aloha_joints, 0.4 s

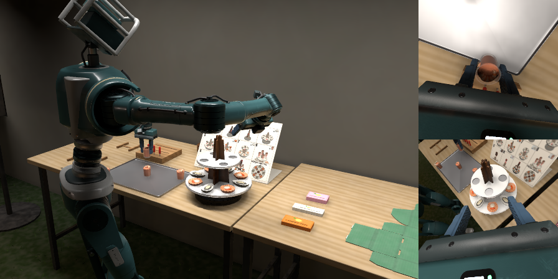R joints 95 55 -99 81 -38 67 104, 521 -199 1110, 0 76 -65, 100 0 0, 75. L joints 51 83 -87 99 78 -55 -118, 335 466 837, 1 0 -100, -66 75 -1, 41. Torso joints 479. Base. Camera -198 -1380 1543, 41 85 -32, 90 -44 0
[0.886, 1.442, -1.518, 1.735, 1.354, -0.964, -2.064, 0.37, 1.657, 0.961, -1.733, 1.422, -0.668, 1.173, 1.815, 0.68, 0.479, 0.000, 0.000, 0.000]

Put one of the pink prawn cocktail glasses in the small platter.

[0.997, 1.389, -1.457, 1.813, 1.352, -1.158, -2.024, 0.35, 1.654, 0.961, -1.733, 1.421, -0.669, 1.171, 1.813, 0.68, 0.481, 0.000, 0.000, -0.001]
